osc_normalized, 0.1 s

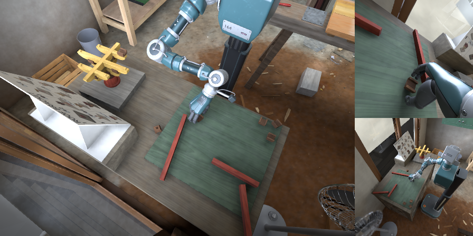R 428 59 876, -1 0 -100, 98 -22 0, 56, tips 15 12 124, 24 82 125, 6 82 125, -10 41 66, -21 40 59. Base. Camera 855 236 1707, -38 -28 -88, -58 81 0

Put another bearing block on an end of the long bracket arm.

[0.000, 0.000, 0.000, 0.000, 0.000, 0.000, 0.00, 0.000, 0.037, 0.000, 0.000, -0.034, 0.000, 0.000, -0.031, 0.000, 0.000, 0.000, 0.000, 0.000, 0.000, 0.000, 0.000, 0.000, 0.000]
